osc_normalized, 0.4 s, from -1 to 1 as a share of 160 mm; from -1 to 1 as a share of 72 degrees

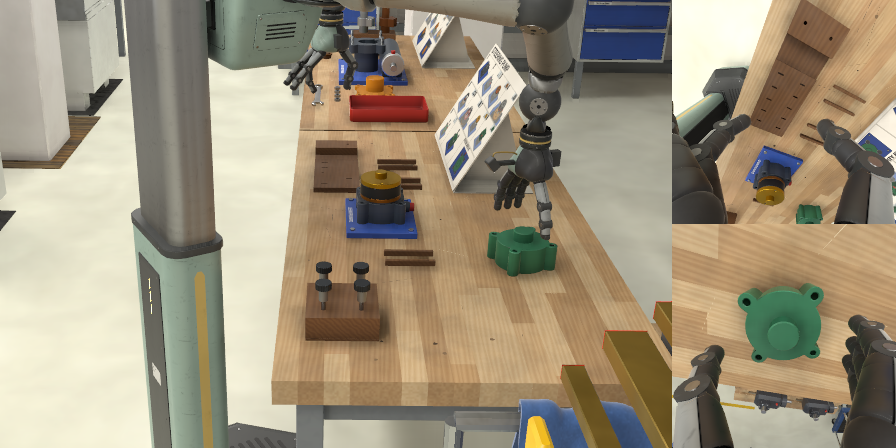R 487 -324 103, 0 2 -100, 20 98 2, 126, tips 0 -73 145, 23 71 147, 0 72 147, -23 72 147. L 416 321 218, 0 0 -100, 99 -15 0, 69, tips 0 44 145, 23 -102 129, 0 -42 147, -23 -102 129. Base. Camera -657 -1524 806, 47 78 -41, 86 -51 1

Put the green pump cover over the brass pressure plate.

[0.002, -0.001, -0.085, 0.000, 0.000, 0.000, -1.00, 0.000, 0.000, 0.000, 0.000, 0.000, 0.000, 0.000, 0.000, 0.000, 0.000, 0.000, 0.000, 0.000, 0.002, -0.001, 0.000, 0.000, 0.000, -0.11, 0.000, 0.000, 0.000, 0.000, 0.000, 0.000, 0.000, 0.000, 0.000, 0.000, 0.000, 0.000, 0.000, 0.000, 0.000]
